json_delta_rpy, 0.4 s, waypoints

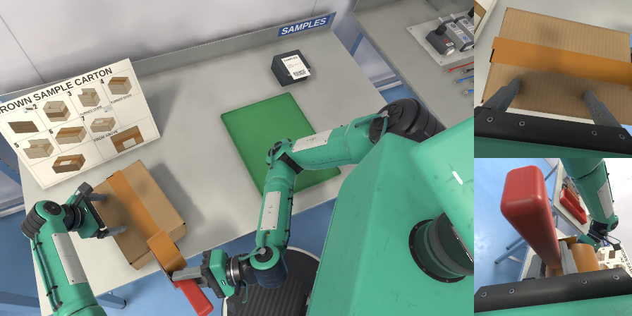R 396 126 250, 82 43 -37, 52 -30 80, 22. L 676 24 120, -30 -50 -81, -86 51 0, 108. Base. Camera 295 192 1051, 11 -46 -88, -93 -36 7

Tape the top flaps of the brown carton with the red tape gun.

{"right": {"position": {"x": -4.8, "y": 2.5, "z": -25.8}, "rotation": {"roll": -0.2, "pitch": -0.6, "yaw": 0.0}, "grip": 0.00}, "left": {"position": {"x": -0.6, "y": 1.1, "z": -4.8}, "rotation": {"roll": 0.7, "pitch": -0.1, "yaw": 0.1}}}
